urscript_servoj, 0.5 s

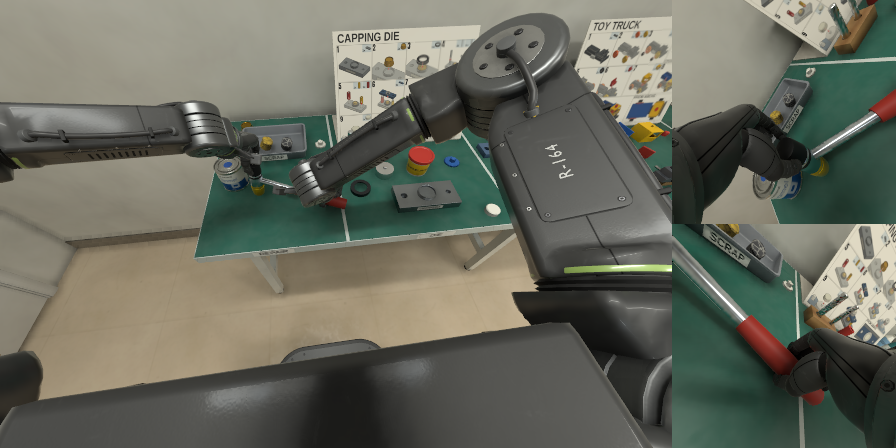R joints 106 10 -127 105 62 -71 127, 505 -28 14, -1 0 -100, 93 -36 -1, 1, tips 13 34 103, 19 47 104, 5 46 104, -9 36 46, -18 35 43. L joints 110 40 -119 107 57 -52 63, 577 139 101, 10 11 -99, -95 30 -6, 17, tips 14 -18 104, 12 -58 105, 6 -37 54, -8 -33 49, -17 -34 44. Torso joints 585. Base. Camera 124 -9 492, 54 -7 -84, -13 -99 0
servoj([1.8549, 0.1680, -2.2251, 1.8401, 1.0765, -1.2372, 2.2094]) # right
rq_move(253) # right
set_thumb([0.013, 0.034, 0.103]) # right
set_index([0.019, 0.047, 0.104]) # right
set_middle([0.005, 0.046, 0.104]) # right
set_ring([-0.009, 0.036, 0.046]) # right
set_little([-0.018, 0.035, 0.043]) # right
servoj([1.9136, 0.7021, -2.0816, 1.8756, 0.9990, -0.9014, 1.1046]) # left
rq_move(202) # left
set_thumb([0.014, -0.018, 0.104]) # left
set_index([0.012, -0.058, 0.105]) # left
set_middle([0.006, -0.037, 0.054]) # left
set_ring([-0.008, -0.033, 0.049]) # left
set_little([-0.017, -0.034, 0.044]) # left
set_torso([0.585])
set_base([0.000, 0.000, 0.0000])

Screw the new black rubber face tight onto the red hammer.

servoj([1.8562, 0.1694, -2.2244, 1.8418, 1.0753, -1.2368, 2.2102]) # right
rq_move(255) # right
set_thumb([0.013, 0.044, 0.099]) # right
set_index([0.018, 0.040, 0.101]) # right
set_middle([0.005, 0.043, 0.102]) # right
servoj([1.8146, 0.7460, -1.9548, 1.6145, 1.8420, -0.7556, -0.4185]) # left
rq_move(249) # left
set_thumb([0.013, -0.032, 0.101]) # left
set_index([0.014, -0.045, 0.102]) # left
set_middle([0.006, -0.038, 0.053]) # left
set_ring([-0.009, -0.034, 0.048]) # left
set_little([-0.017, -0.035, 0.043]) # left
